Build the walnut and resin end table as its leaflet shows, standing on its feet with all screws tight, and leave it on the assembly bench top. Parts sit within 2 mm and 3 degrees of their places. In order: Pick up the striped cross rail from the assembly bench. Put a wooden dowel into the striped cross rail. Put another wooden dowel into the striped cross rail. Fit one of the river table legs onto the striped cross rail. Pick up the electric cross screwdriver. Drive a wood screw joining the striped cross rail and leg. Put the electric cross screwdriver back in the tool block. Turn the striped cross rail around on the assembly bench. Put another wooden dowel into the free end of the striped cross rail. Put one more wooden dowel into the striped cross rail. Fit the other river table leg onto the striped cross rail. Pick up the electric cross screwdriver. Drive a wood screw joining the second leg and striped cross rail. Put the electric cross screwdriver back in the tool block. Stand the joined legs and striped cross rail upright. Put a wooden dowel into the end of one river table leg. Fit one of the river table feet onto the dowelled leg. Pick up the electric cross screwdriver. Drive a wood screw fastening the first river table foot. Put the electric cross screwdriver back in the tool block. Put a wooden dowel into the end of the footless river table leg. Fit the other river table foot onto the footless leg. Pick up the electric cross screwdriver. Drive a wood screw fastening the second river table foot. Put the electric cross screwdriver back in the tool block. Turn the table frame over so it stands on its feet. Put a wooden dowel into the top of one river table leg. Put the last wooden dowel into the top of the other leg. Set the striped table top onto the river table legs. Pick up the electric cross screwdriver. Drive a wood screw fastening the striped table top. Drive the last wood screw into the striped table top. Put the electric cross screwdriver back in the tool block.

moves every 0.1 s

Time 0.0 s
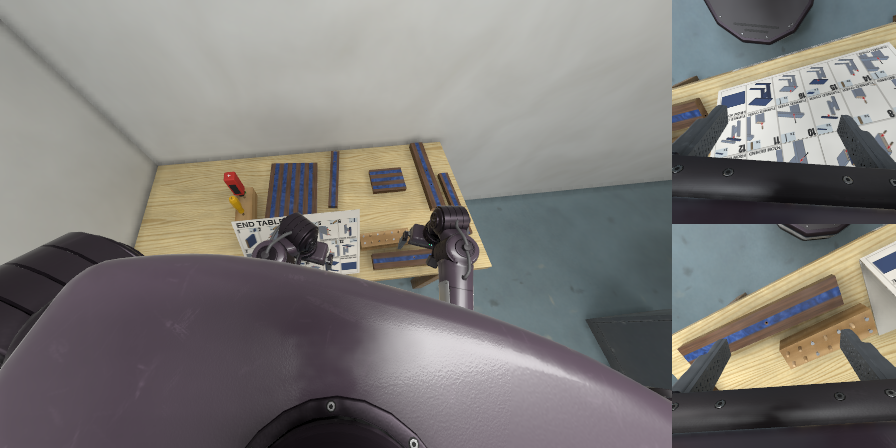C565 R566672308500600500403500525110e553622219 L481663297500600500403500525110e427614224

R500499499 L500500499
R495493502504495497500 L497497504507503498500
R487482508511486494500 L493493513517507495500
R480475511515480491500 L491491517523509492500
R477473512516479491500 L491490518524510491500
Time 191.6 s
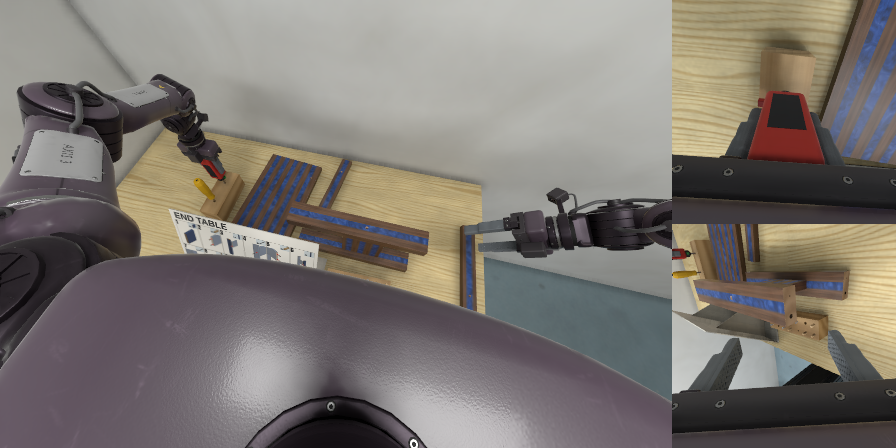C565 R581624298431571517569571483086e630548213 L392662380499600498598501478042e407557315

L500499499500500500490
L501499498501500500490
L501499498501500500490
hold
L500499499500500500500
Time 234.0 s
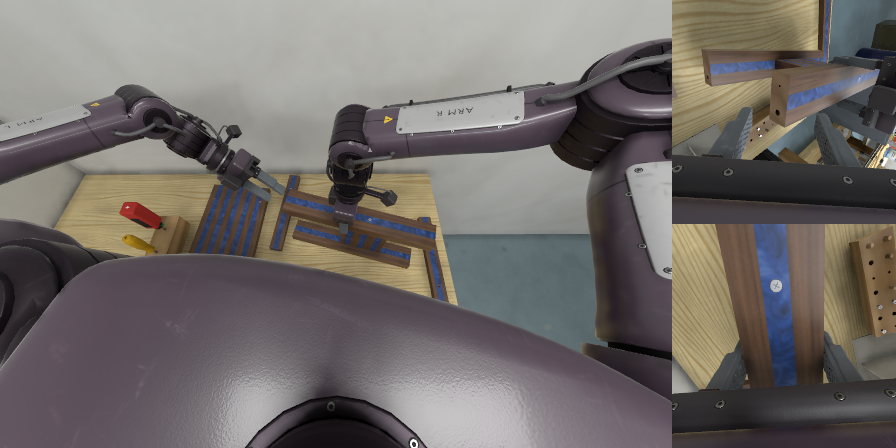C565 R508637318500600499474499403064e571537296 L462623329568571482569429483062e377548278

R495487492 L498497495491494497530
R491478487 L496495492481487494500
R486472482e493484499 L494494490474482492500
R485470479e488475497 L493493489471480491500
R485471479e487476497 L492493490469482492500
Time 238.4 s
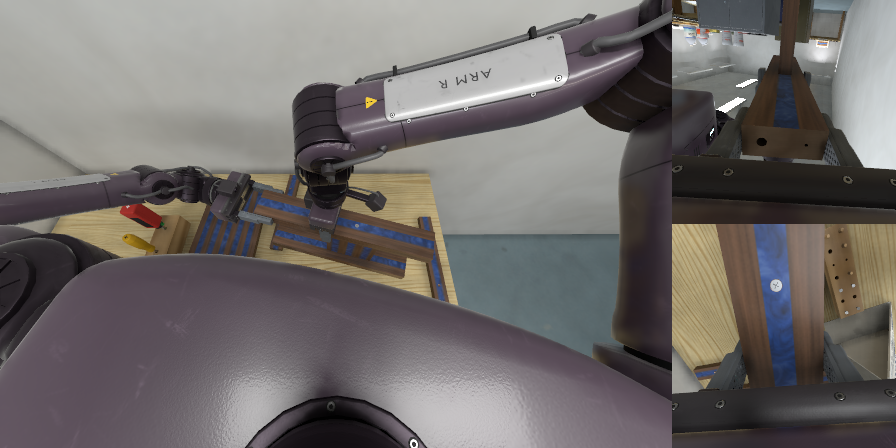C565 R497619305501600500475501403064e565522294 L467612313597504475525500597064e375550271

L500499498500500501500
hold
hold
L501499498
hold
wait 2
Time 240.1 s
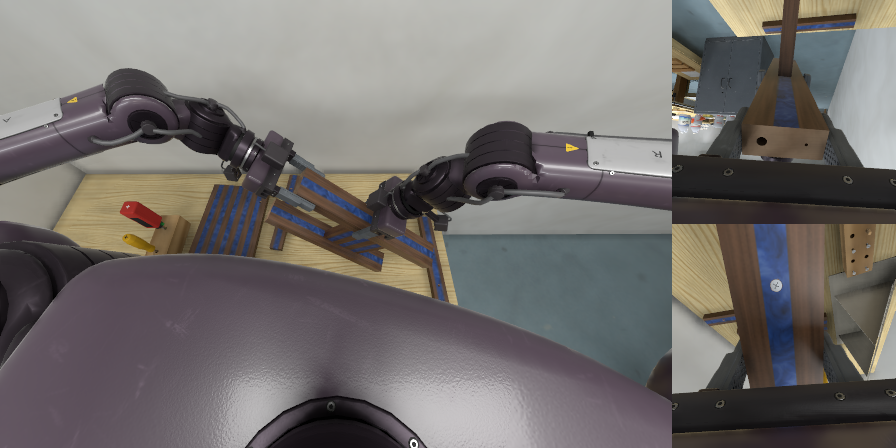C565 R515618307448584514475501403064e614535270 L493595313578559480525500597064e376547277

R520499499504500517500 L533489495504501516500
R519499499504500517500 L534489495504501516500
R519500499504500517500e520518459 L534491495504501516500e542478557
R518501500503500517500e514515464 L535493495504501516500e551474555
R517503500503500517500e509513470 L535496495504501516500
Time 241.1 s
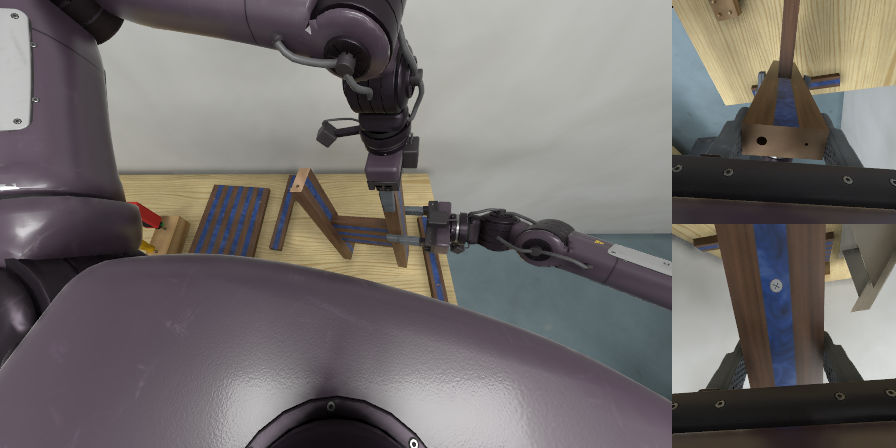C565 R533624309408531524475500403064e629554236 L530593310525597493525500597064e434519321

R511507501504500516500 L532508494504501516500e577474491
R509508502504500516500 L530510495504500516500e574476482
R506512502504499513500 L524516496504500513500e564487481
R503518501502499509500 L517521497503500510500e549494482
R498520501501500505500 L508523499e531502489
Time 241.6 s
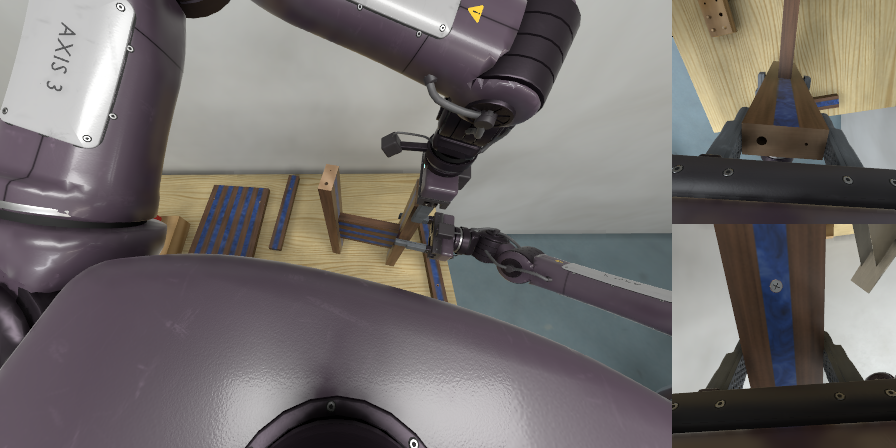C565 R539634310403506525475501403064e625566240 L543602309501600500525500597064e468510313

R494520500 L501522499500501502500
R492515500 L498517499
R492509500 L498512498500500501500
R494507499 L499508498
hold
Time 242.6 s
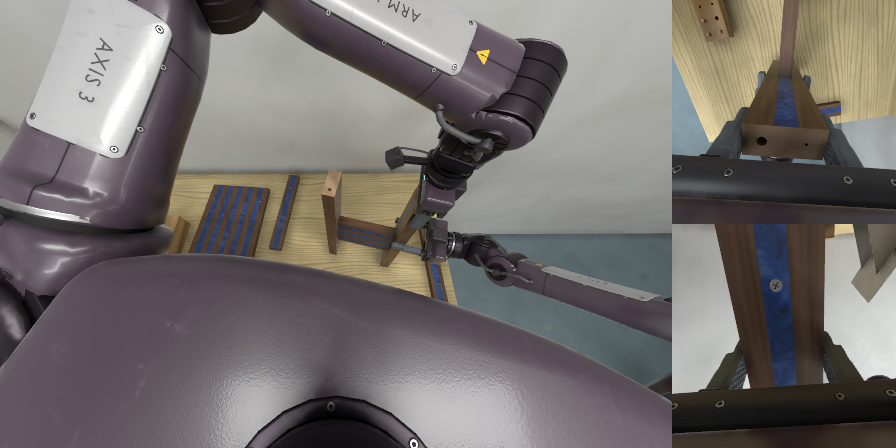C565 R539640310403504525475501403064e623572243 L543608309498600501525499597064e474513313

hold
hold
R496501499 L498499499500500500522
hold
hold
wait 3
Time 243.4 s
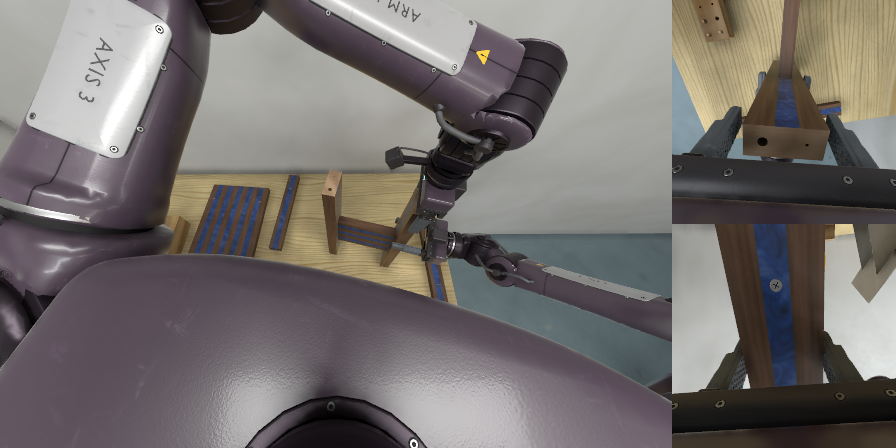C565 R539640310403504525475501403064e623572243 L543608309498600501525500597086e474513313

hold
hold
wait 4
L497500499499500498500
hold
hold
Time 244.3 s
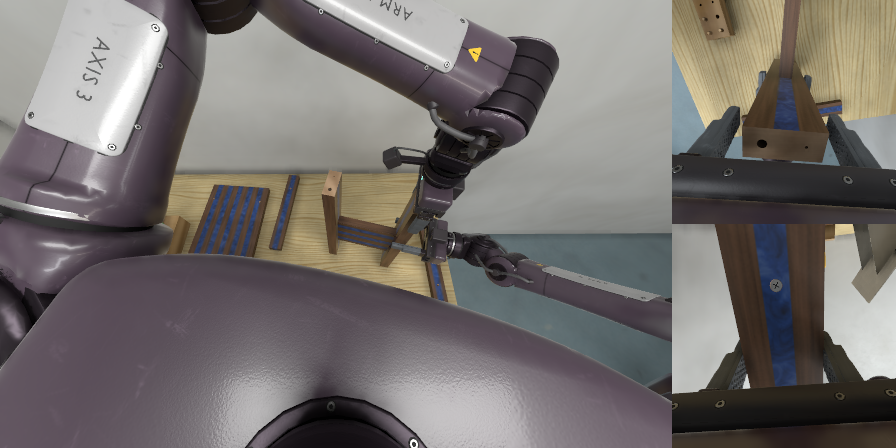C565 R539640310403504525475501403064e623572243 L543609309499600500525500597086e473513314

hold
L498496499
L497482499
L495466499500501499460
L490455493500502499460e486476490
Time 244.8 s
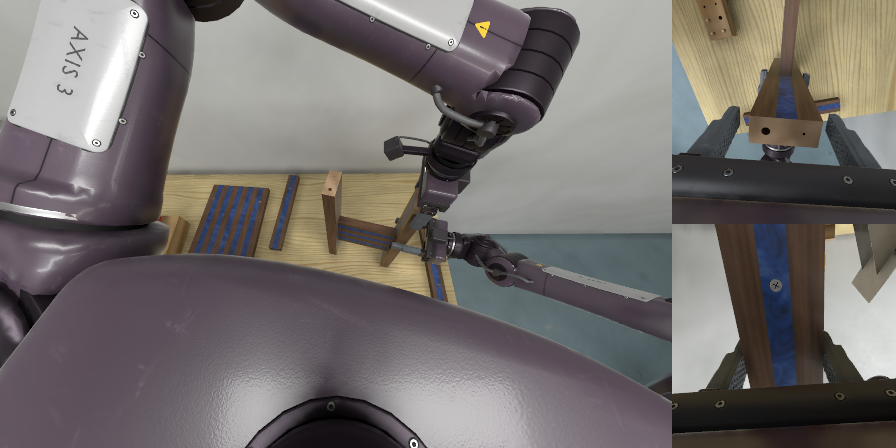C565 R539640310403504525475500403064e623572243 L542601309500600500525500597086e470509312

L483455484500504499460e481468484
L472475471500511499500e474476490
L463500461501516498460e470492502
L460514458501518497460e472502508
L462521458500519497473e479510512
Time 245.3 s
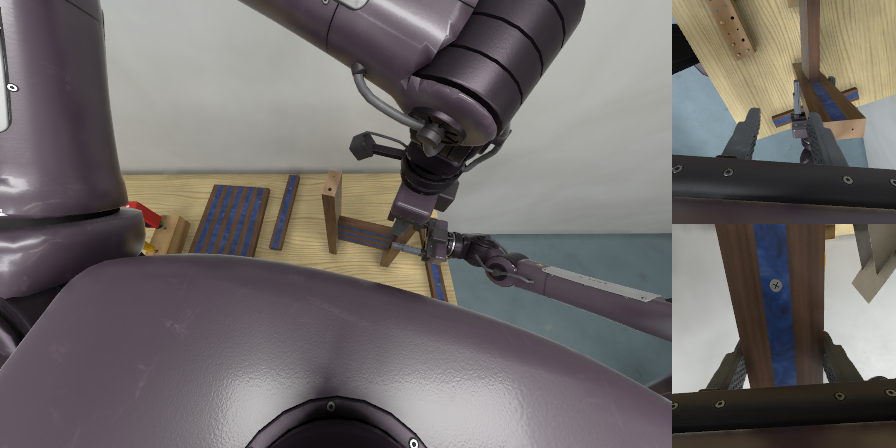C565 R539640310403504526474501403064e623572243 L528592293504600502546497589046e455500310

L469530460500520498500e493515513
L479539464501521498500e509517511
L496547476501520499500e527520509
L508554489500518500500e538524507
L506558494500518502500e539527505
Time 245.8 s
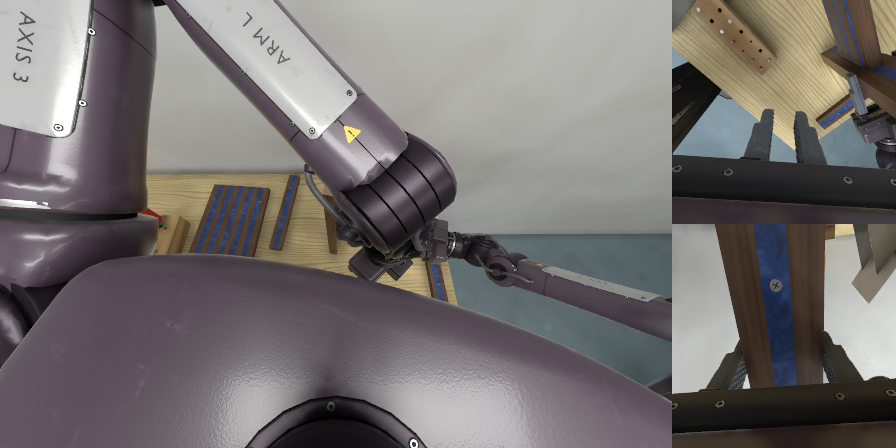C565 R539640310403504526474501403064e623572243 L521616278507600500575495566020e464510316

L498559493501519503500e537530503
L490558492501518503500e532532502
L485558492500516503500e528534501
L486558495500513502500e518547506
L490558497500509501500e506564511
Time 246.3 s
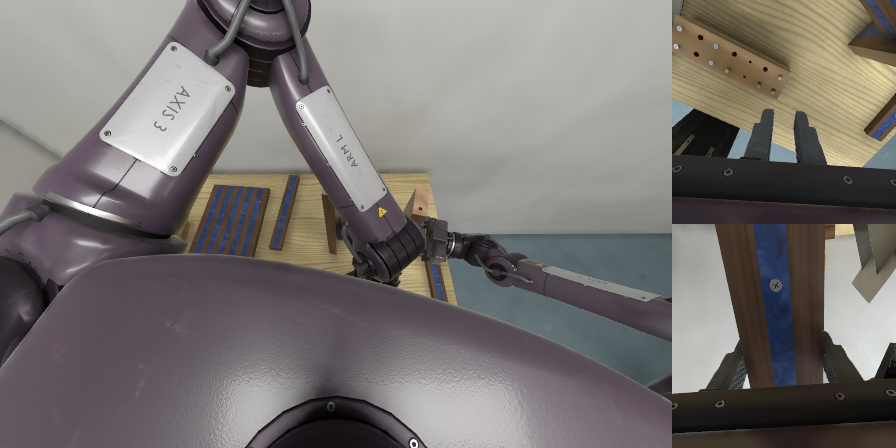C565 R539640310403504526474501403064e623572243 L517648275501600500592500539020e480530318

L493554498500504501500e494570512
L495549499501501500500e492561505
L497536499e493542501
L499522499e492529500
L499513499e494518500
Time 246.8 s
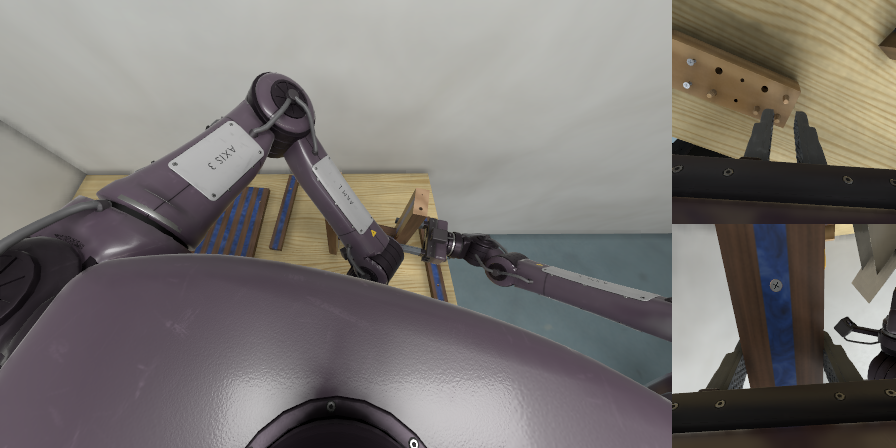C565 R539640310403504525475500403064e623572243 L515672274500600500594500535020e476559320

L499507499
L499503500500500500500
hold
hold
hold
hold
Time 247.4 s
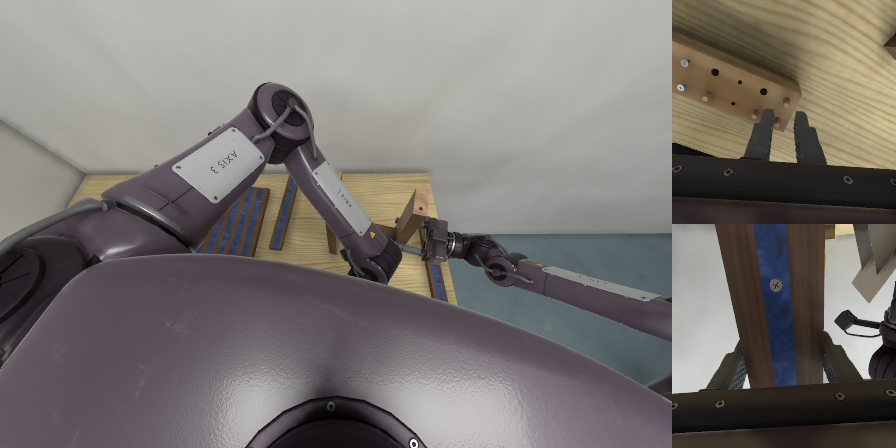C565 R539640310403504526474500403064e623572243 L515674274500600500594500535020e476561320

L500505500
L501511501e496513499
L500514501e492520498
L499515500e493518498
L499515499e497514497
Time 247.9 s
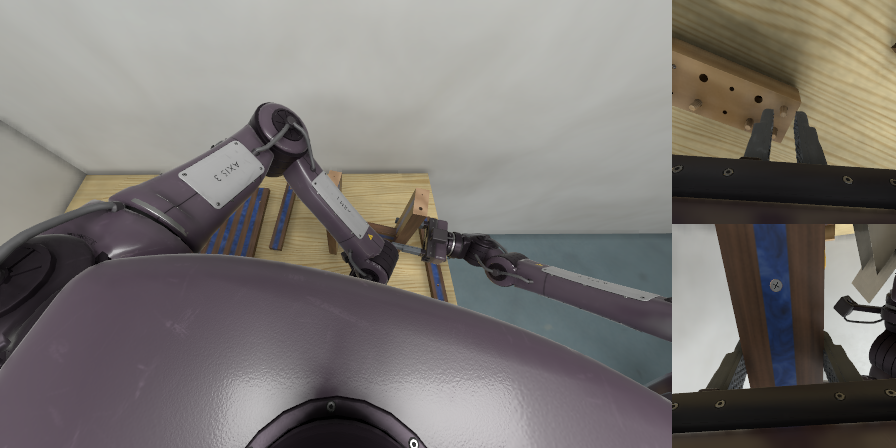C565 R539640310403504525475500403064e623572243 L516681274500600500594501535020e474568319

L499513499e497513497
L500510500e495512498
L499507499e495511498
L499504499
L499501499
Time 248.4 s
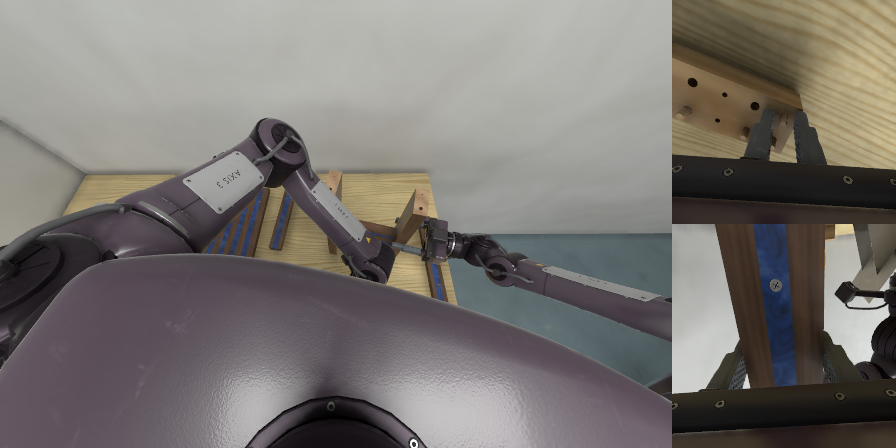C565 R539640310403504526474500403064e623572243 L516685274500600500594500535020e472574317

hold
L499499500500500500480
hold
hold
hold
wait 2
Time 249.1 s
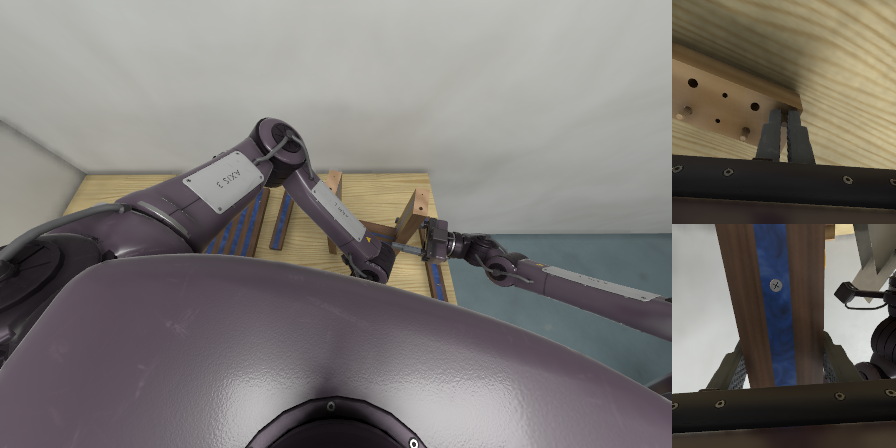C565 R539640310403504526474500403064e623572243 L516685274499600500594501535006e472574318

hold
L498498499
L498496499
L499495500
L499494500
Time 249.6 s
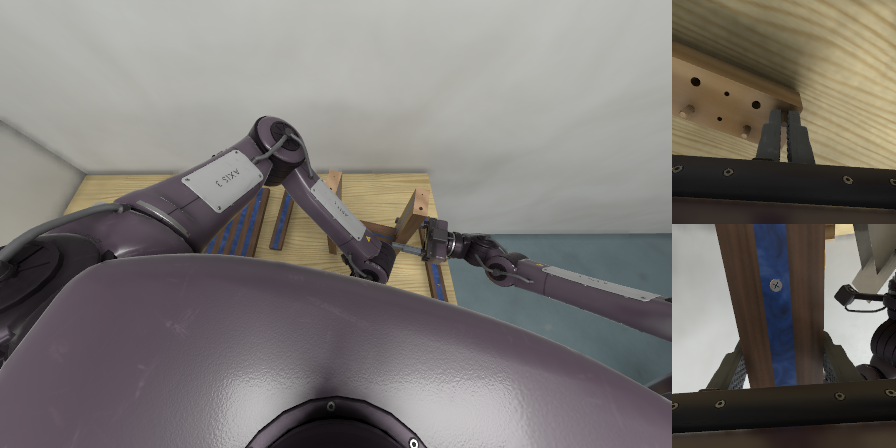C565 R539640310403504525475500403064e623572243 L516684274500600500594501535006e472573318

L498492499
L498491499
L499491499
L499492500
hold
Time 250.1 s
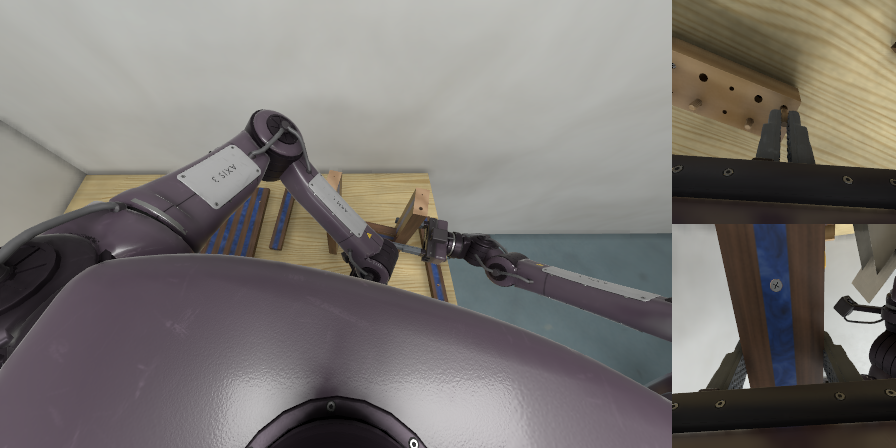C565 R539640310403504525474500403064e623572243 L516679275499600500594501535006e471571319

hold
hold
L499481499
L499462499
L498450500
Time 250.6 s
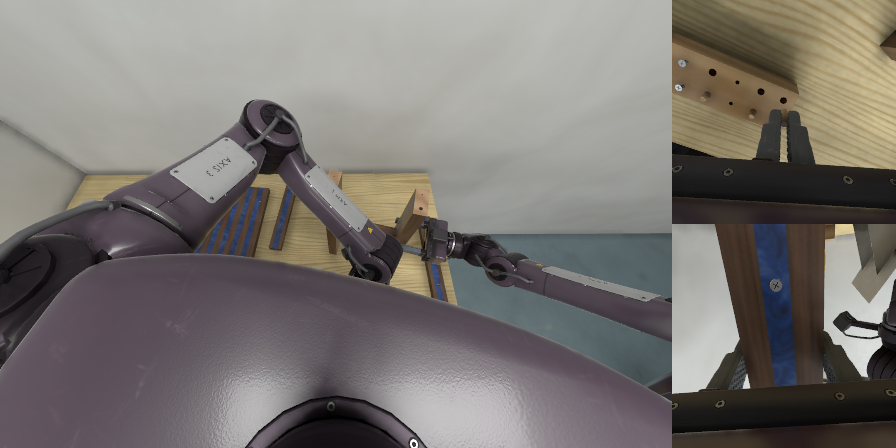C565 R539640310403504525475500403064e623572243 L516671274500600500594500535006e470566321

L498445500e497468508
L497443503e497458508
L495443506500500500500e495449507
L493444512e489440503
L491445518e478441501
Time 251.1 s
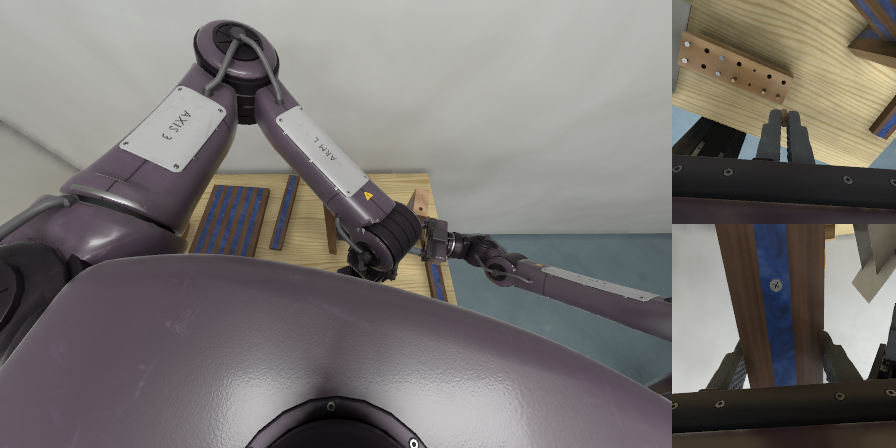C565 R539640310403504525475500403064e623572243 L514641278500600500594500535006e466542324

L489446521e469441497
L487447523e464451494
L487447524e459463493
L486449525e459464488
L485449527e460462482
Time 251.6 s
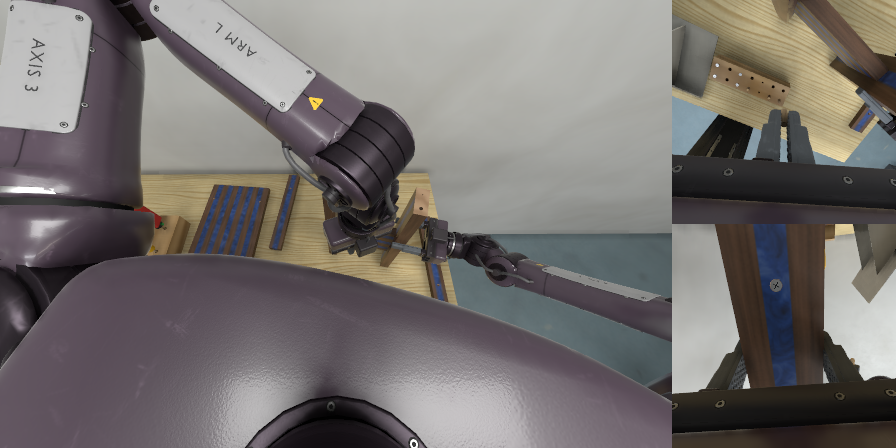C565 R539640310403504525475500403064e623572243 L509612291500600500594500535006e446516321

L485450528e461467480
L485452529e464469475
L484454531e469469471
L483456534e475473471
L482464535e483476472
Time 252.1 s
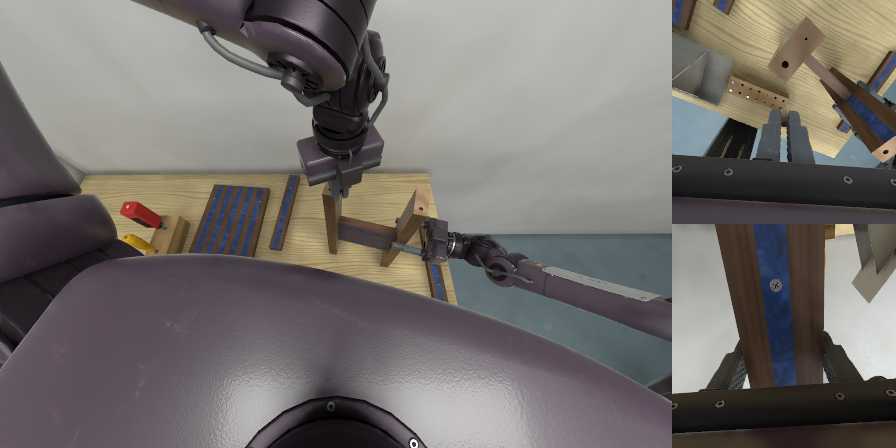C565 R539640310403504526474501403064e623572243 L501585308500600500594500535006e426499306

L485490529e492489486
L490514520e499503503
L494523510e503508510
L498519503
L498513499
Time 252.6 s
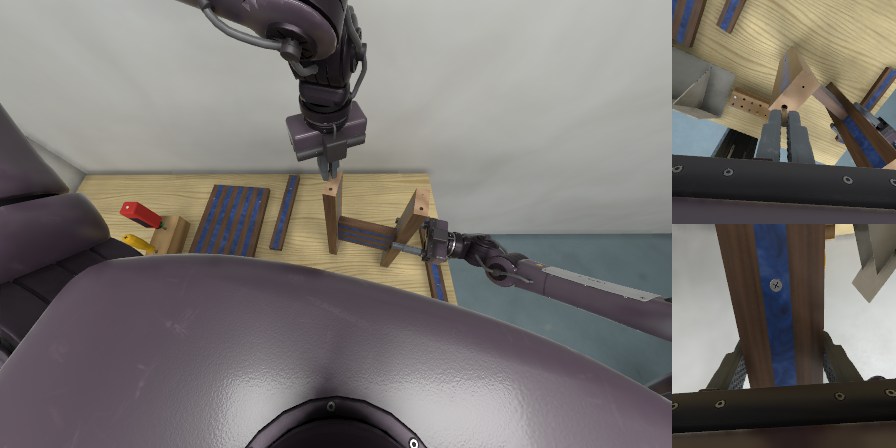C565 R539640310403504525475500403064e623572243 L497589318500600499594501535006e425498305

L498507498
L498503498
hold
hold
hold
hold
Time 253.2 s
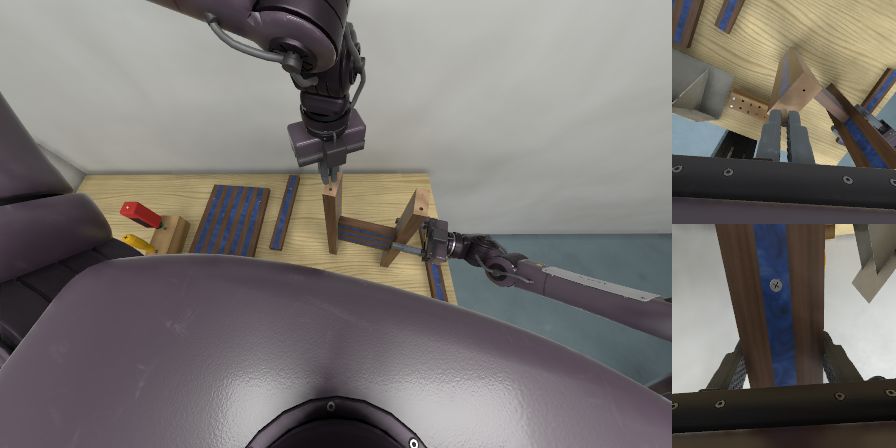C565 R539640310403504526474500403064e623572243 L497591318500600500594500535006e425499306

L499501496
L500502494
L500503496
L499502498
L498503499
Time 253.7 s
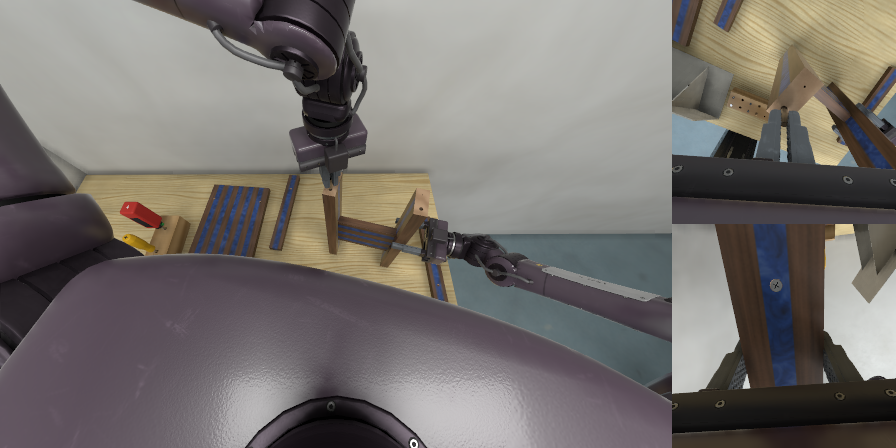C565 R539640310403504526474500403064e623572243 L497593317500600500594500535006e426499306

L498504499
L498504499
L498504499
L499504499
L499504499
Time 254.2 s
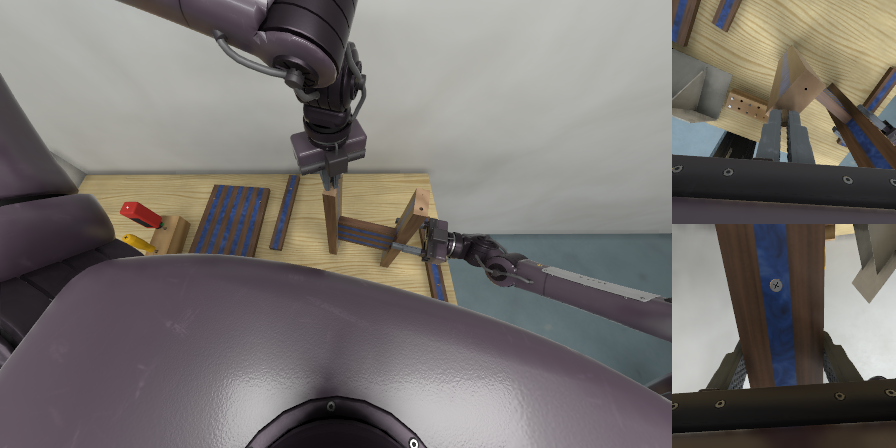C565 R539640310403504526474500403064e623572243 L497595317500600500594500535006e426500307

L498503499
hold
hold
L498505499
L498508499
L498508499
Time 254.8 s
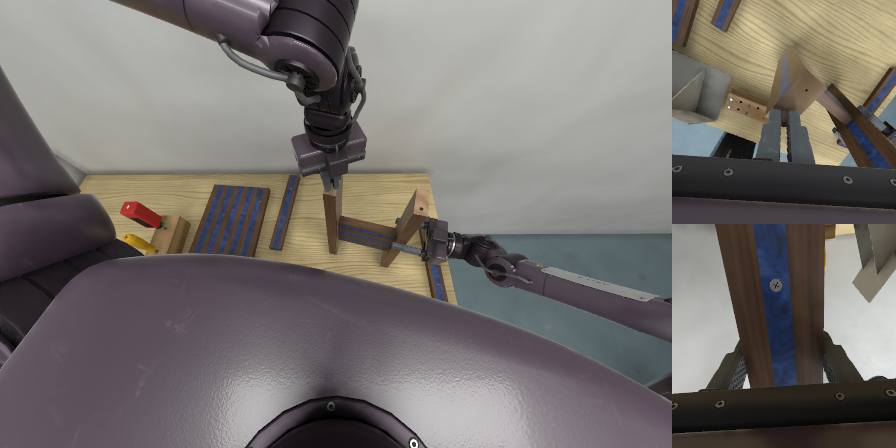C565 R539640310403504526474500403064e623573243 L497596317500600500594500535006e426501308

L498508499
L497506499
L497504499500500500514
L497503499500500500508
hold
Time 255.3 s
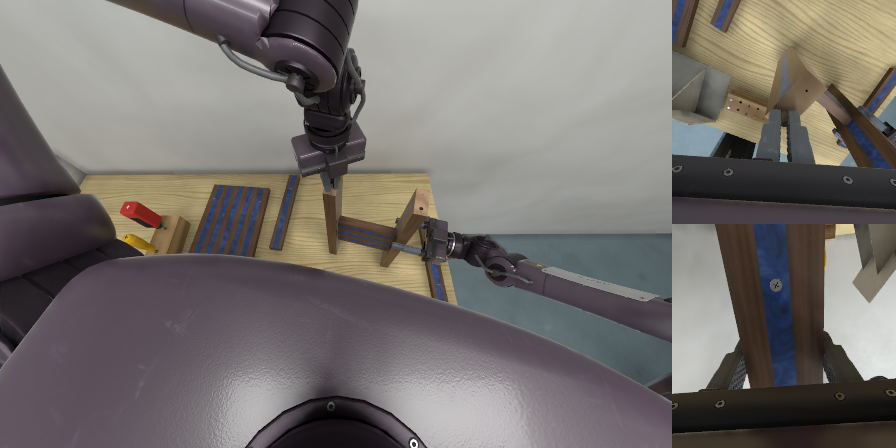C565 R539640310403504526474500403064e623572243 L497596317500600500594500535006e426501308

hold
hold
hold
L499498498
L499492498
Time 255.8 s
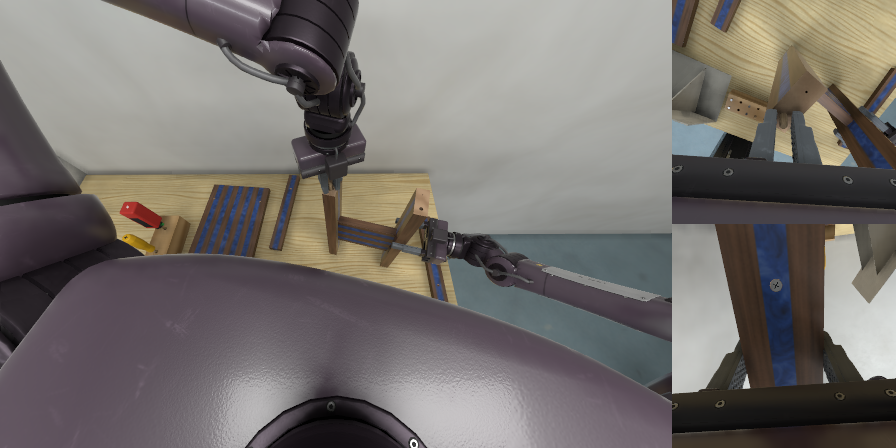C565 R539640310403504525475500403064e623572243 L497597316500600500594500535014e426501308

L498486499
L498487500
L498492499
L499496499
Le502497498
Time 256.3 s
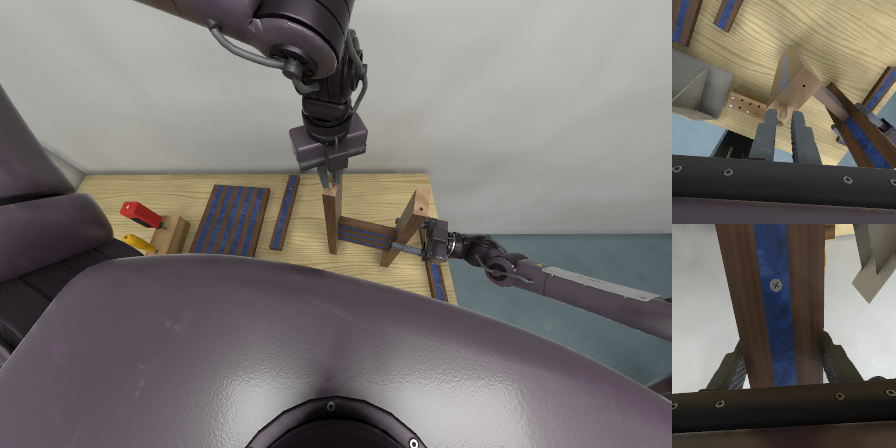C565 R539640310403504526474500403064e623572243 L497592317500600500594500535014e425500307

hold
L498500499500500500486
hold
hold
L498499499
hold
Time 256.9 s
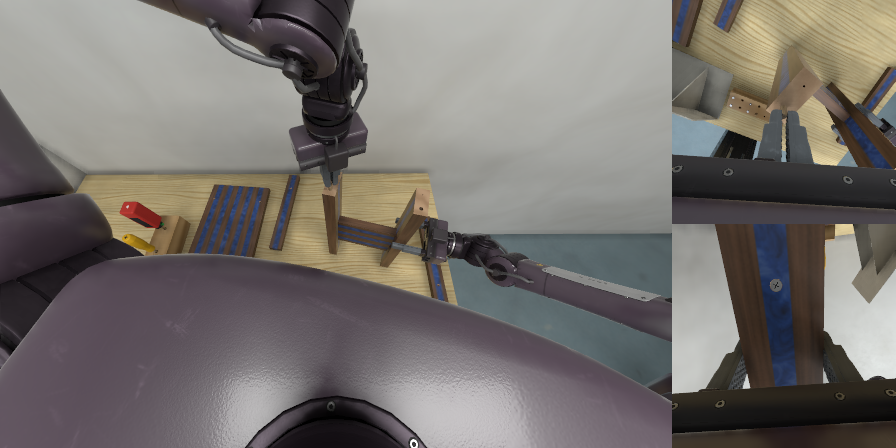C565 R539640310403504526474500403064e623572243 L497592317500600500594500535000e426499306

hold
L498500499
L498504499
L498508499
L499510499
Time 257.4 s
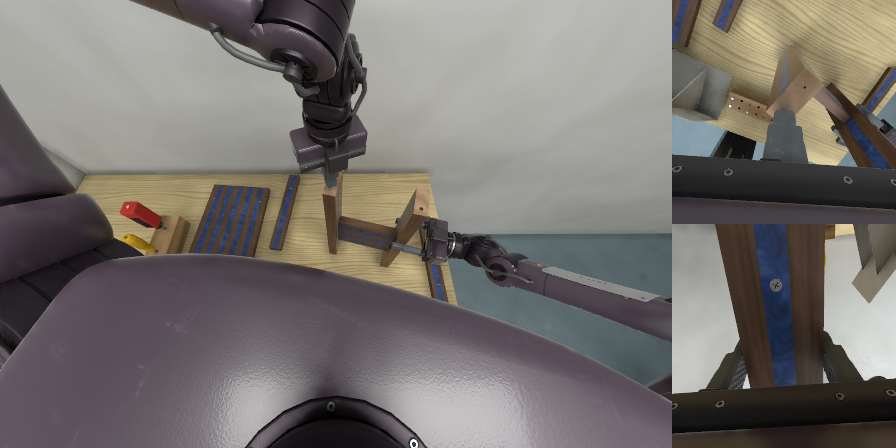C565 R539640310403504526474500403064e623572243 L497593317500600501594500535000e426499307

L498512499
L497515499
L497517499
hold
L496514499
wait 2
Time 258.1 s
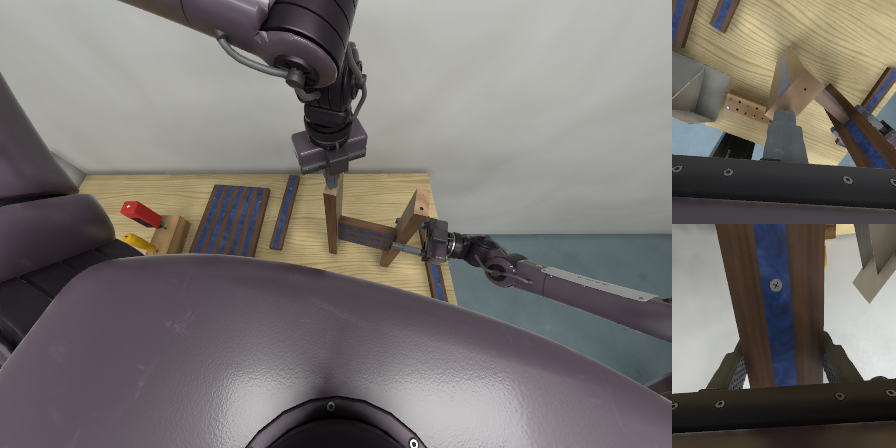C565 R539640311404504526474500403064e623573244 L498595318501600501594499535000e426500308

L496508499
L496502499
L497496499
R496502499500499500526 L497491498
hold
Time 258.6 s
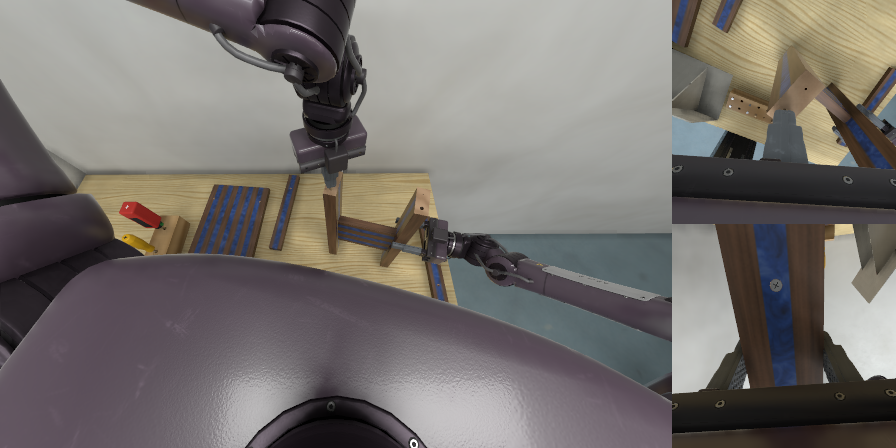C565 R539640310403503525475500403064e623573243 L497593317500600500594500535000e425500306

L498496498
hold
hold
R499500499500500499500 L500500499
hold
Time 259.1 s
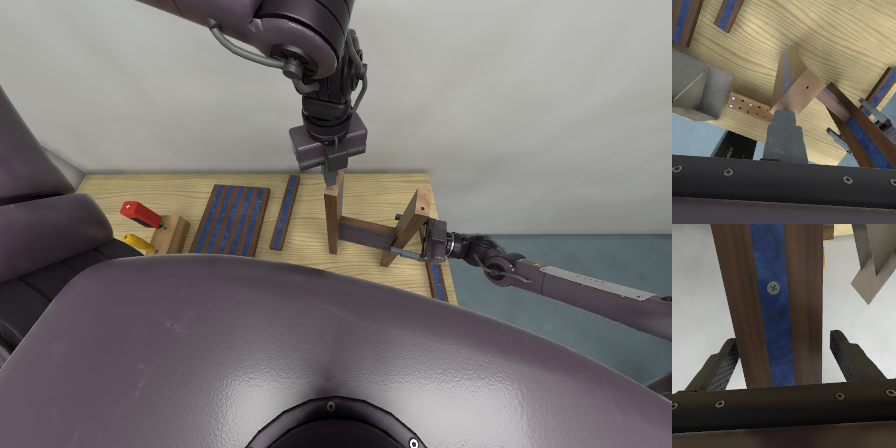C565 R539641310403504525475500403090e623573243 L497592317500600500594500535000e426499306

hold
hold
hold
hold
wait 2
R497500500 L499500500
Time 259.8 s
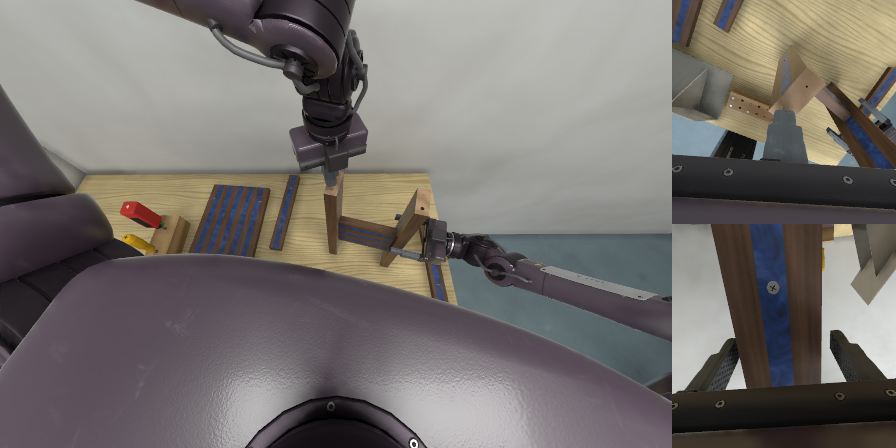C565 R539641310403505525475500403090e623572243 L497592317500600500594500535000e426499306

hold
hold
R499499499 L499500499
hold
R501498498 L498498499
R513489496 L493488500499502497500
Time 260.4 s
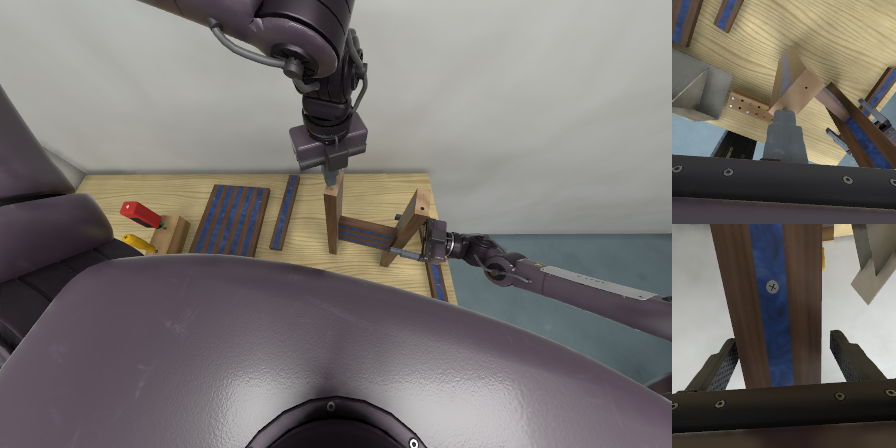C565 R539640310403504525475500403090e623572243 L497591317500600500594500534000e426499306

R527480493500500500482 L486480502499505493500e469499485
R533478493501500498500 L474491504498511486500e446512480
R534481494501499496500 L465509505497516480500e429536479
R532491501502498489500 L460518507498517477500
R529508510505496480500 L459520509499517476500
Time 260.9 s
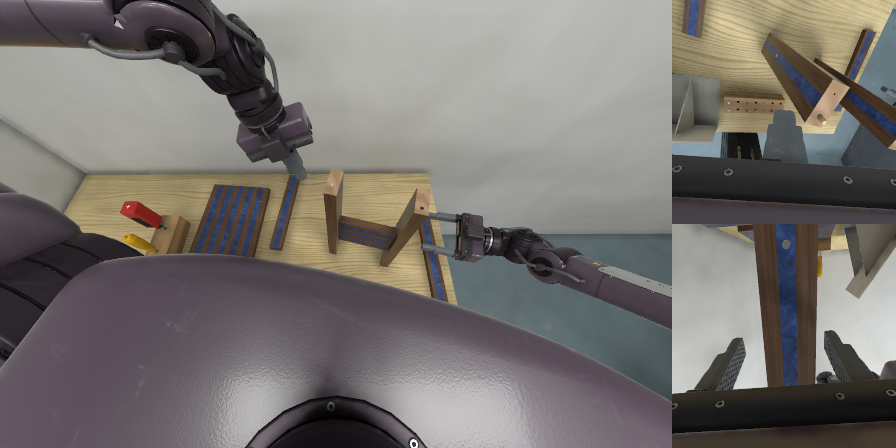C565 R558632309404516524477506403072e629561235 L481593321532594492594469511000e395514295

R529519515507495474500e501481511 L460519509501517476500
R532526517508495470500e500486513 L461519509503517475500
R536529518509494467500e498487516 L462518507504516475500
R537529518507491466500e496490524 L467515504504512479500
R538529519505488466500e493491532 L474511503503508485500e494521481
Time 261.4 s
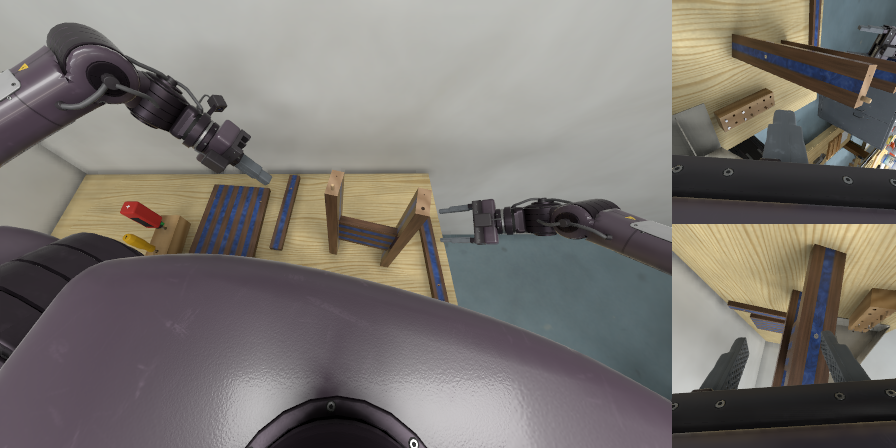C565 R577647319425564518501528404072e629552242 L462602325566573483571432485000e375550274

R539530520505487466500e489493534 L486506502502504493500
R540530520504486466500e487496537 L495502501501502498500
R540528518501485467500e483500540 L500499500
R539525518499484468500e478502543
R536523517498484471500e475506542
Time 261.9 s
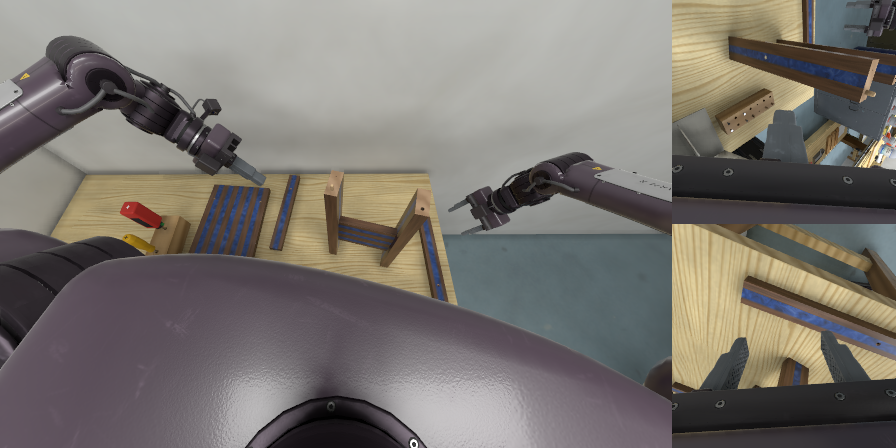C565 R599663329472596505543517412072e621551261 L459604325568571482568429483000e374551271

R531520515498486474500e476512536
R525516511498489479500e479514528
R518512508498492485500
R509507504499496492500
hold
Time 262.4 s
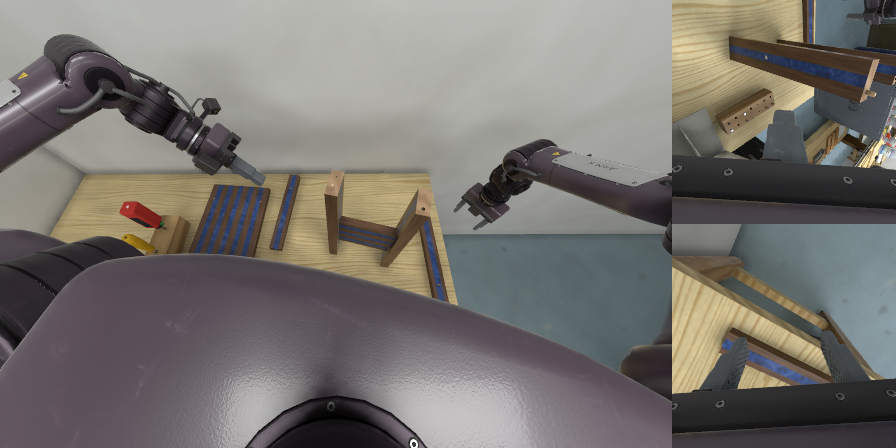C565 R609669334500600499559500419072e611555273 L459603325569571482568429483000e374551271

hold
R500500499501500500500
hold
hold
hold
L501499498
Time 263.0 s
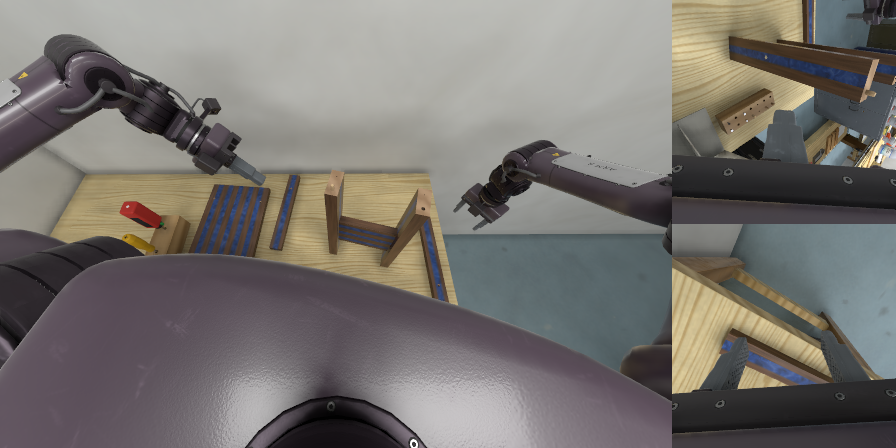C565 R609669335500600500559500419072e611555273 L459603325569571482568429483000e374551271

R501499498 L502498498
hold
hold
hold
B500501502
B499504510
